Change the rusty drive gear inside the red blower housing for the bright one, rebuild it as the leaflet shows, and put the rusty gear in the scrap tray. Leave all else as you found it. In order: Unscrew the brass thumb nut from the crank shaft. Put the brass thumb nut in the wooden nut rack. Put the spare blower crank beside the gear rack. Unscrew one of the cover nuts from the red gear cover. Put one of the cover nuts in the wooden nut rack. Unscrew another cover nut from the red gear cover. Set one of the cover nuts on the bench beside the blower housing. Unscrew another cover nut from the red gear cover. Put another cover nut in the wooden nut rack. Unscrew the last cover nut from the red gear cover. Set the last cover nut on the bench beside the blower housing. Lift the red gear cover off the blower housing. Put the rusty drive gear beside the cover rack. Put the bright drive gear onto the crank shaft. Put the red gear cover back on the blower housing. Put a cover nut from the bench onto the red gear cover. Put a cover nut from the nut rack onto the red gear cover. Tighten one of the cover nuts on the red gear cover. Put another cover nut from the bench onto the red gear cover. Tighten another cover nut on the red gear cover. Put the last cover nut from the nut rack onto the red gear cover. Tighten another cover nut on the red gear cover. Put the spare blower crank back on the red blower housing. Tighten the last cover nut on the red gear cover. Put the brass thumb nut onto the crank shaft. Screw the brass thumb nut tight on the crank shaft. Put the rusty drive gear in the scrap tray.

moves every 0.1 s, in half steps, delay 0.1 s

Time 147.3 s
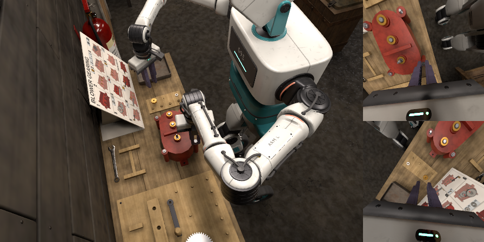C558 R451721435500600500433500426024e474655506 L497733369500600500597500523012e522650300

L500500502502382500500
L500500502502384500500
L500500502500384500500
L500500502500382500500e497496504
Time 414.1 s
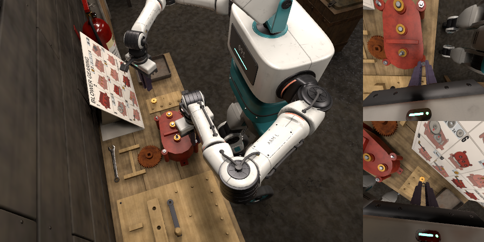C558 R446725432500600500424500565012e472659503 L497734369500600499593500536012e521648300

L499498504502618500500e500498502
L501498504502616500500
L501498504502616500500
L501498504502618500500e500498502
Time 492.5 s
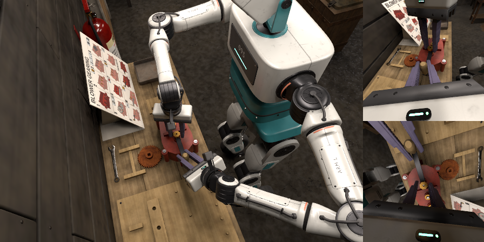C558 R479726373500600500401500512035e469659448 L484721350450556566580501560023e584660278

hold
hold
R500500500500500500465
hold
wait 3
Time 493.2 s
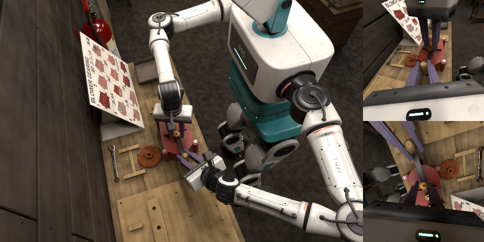C558 R479726373500600500401500512026e469659448 L484721350450556566580501560023e584660278

hold
R500500498500526500500
R500500498500574500500
R500500500500606500500
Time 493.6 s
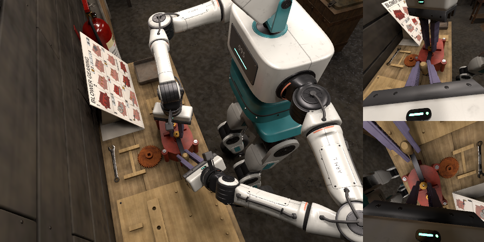C558 R479726373500600500404500527025e469659447 L484721350450556566580501560023e584660278

R500500500500614500500e500508500
R500500500500616500500
R500500500500618500500
R500500500500618500500
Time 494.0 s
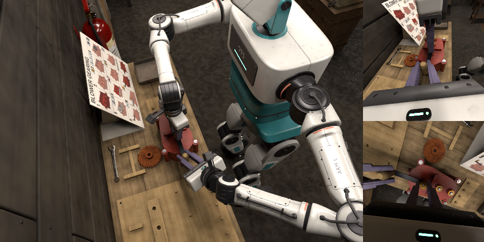C558 R479726373499600500458500591025e469660447 L484721350450556566580501560023e585660278

R500500500500616500500
R500500500500616500500
R500500500498618500500
R500500500498618500500e499510504
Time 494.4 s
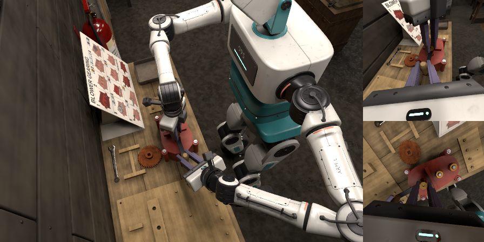C558 R479726373499600501544500590025e469660447 L484721350450556566580502560023e585660278

R500500500498616500500
R500500500500616500500
R500500500500618500500
R500500500498618500500
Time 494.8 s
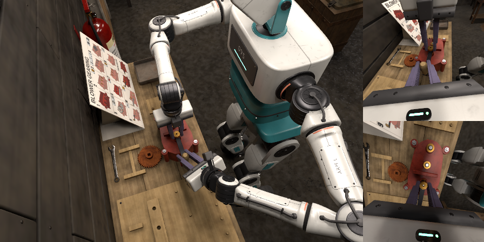C558 R479726373499600500597500523025e469662447 L484721350450556566580502560023e585660278

R500500500498616500500
R502500500500616500500
R502500500500616500500e502514498
R502500500500616500500
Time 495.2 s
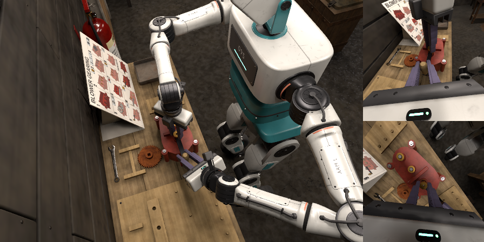C558 R479726373499600500579501439025e469662447 L484721350450556566580501560023e585660278

R502500500498618498500
R502500500498618498500
R502500500500616500500
R502500498500616500500
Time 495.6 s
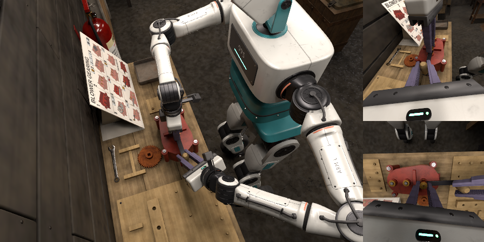C558 R479726373500600500503500400025e470665447 L484721350450556566580501560023e584660278

R500502498498618500500
R500502500498618500500
R500502500498616500500
R500502498500590500500
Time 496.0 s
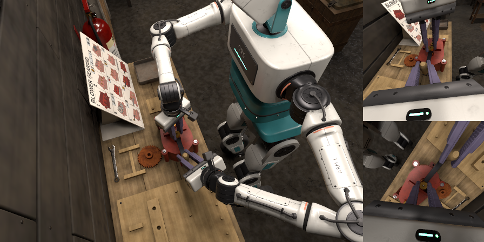C558 R479726373500600500424500435025e470667447 L484721350450556566580501560023e584660278

R500500498500544500500
hold
hold
R500500500498500500515
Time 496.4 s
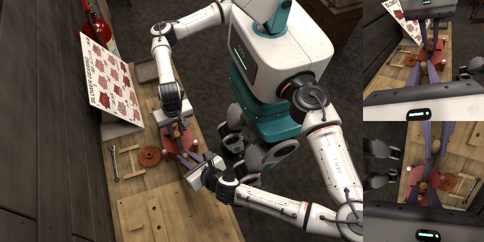C558 R479726373500600501408500460025e470668447 L484721350450556566580501560023e584660278

R500500500498500500510
hold
hold
R500502500500492500500
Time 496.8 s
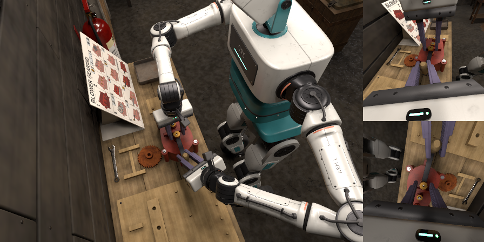C558 R479726373500600500408500460040e470668447 L484721350450556566580501560023e584660278

R500502500500450500500
R500500500500406500500
R500498500500388500500
R500500500500384500500
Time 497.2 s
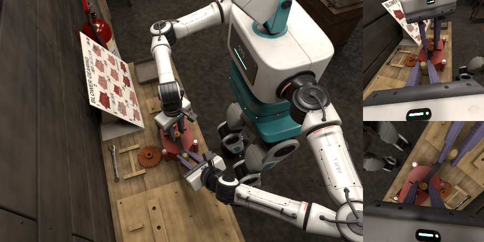C558 R479726373500600500437500423035e470667447 L484721350450556566580501560023e584660278

R498500500500384500500
R500500500500384500500
R500500500500382500500
R500500500500382500500
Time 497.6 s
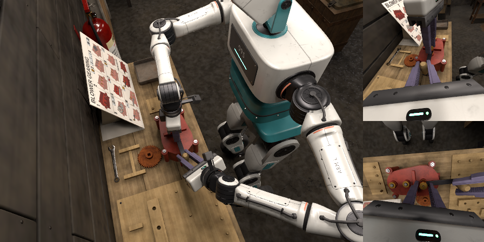C558 R479726373500600500519500402035e470665447 L484721350450556566580501560023e584660278

R500498500500384500500
R500498500500384500500
R500500500500382500500
R500500500500382500500
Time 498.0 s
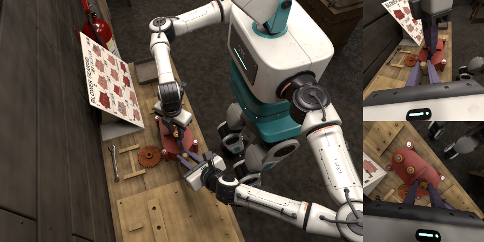C558 R479726373500600500588500453035e469663447 L484721350450556566580501560023e584660278

R500500500500384500500
R500500500500384500500
R500500500500384500500
R500500500500384498500
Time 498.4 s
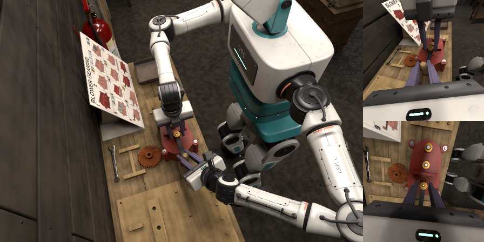C558 R479726373499600500592500539035e469661447 L484721350450556566580501560023e584660278

R500500500500384498500
R500500500500382500500
R500500500500382500500
R500500500500384500500
